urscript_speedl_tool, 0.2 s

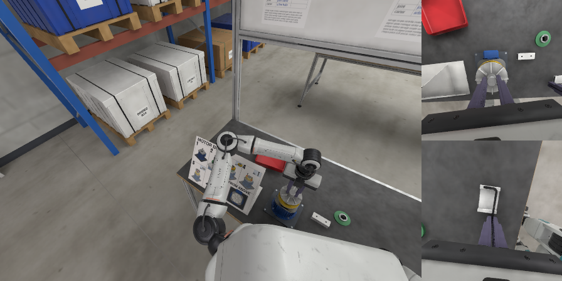R 483 967 81, 0 100 -1, -64 0 -77, 4. L 307 792 363, 0 100 0, 83 0 -55, 27. Base. Camera 989, -7 74 67, 100 9 0

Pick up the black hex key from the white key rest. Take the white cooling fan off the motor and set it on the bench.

speedl(in_tool([0.000, 0.000, 0.000, 0.00, 0.00, 0.00]), a=5) # right
rq_move(255) # right
speedl(in_tool([-0.003, 0.001, 0.001, -0.02, 0.00, 0.00]), a=5) # left
rq_move(255) # left
set_base([0.000, 0.000, 0.00])
